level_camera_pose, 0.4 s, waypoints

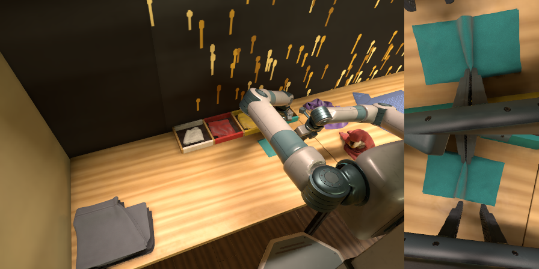R 495 1012 881, -9 96 25, 93 -1 38, 38. L 419 1076 991, 2 100 -7, -94 0 -34, 3. Base. Camera 1097, -1 73 68, 100 1 0
R624753470491596525593499538038 L605769498502600493406500466003 B500500500

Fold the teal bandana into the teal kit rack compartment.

R615756471491597523594501535038 L604769500502600493406500466001
